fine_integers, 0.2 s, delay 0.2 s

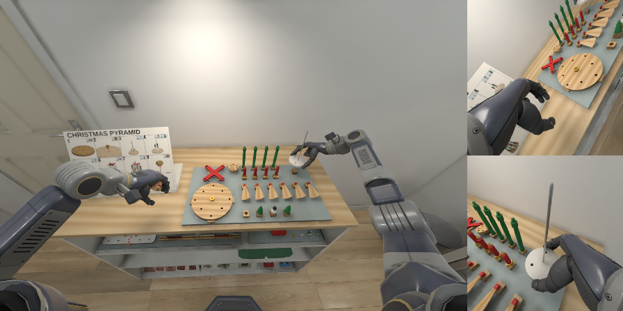R 657 -310 102, -15 51 -84, 97 24 -3, 76, tips 16 5 125, 23 96 127, 5 95 125, -11 43 56, -22 42 51. L 425 265 152, 0 0 -100, -90 43 0, 40, tips 15 -19 124, 24 -74 125, 6 -74 125, -10 -40 66, -21 -39 59. Base. Camera 118 1 619, 74 1 -67, 1 -100 0
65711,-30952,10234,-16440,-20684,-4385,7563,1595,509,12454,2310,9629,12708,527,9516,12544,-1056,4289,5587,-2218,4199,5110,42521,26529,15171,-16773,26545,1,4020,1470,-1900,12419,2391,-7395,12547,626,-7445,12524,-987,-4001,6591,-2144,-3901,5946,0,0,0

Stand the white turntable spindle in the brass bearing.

61196,-29016,11060,-16437,-20680,-4385,6098,1497,2810,12254,2192,8967,12825,628,7816,12428,-1075,4309,5547,-2178,4203,5125,42483,26525,15192,-16771,26542,0,4032,1480,-1892,12420,2393,-7333,12553,620,-7377,12505,-990,-4013,6558,-2125,-3915,5913,-1,0,2
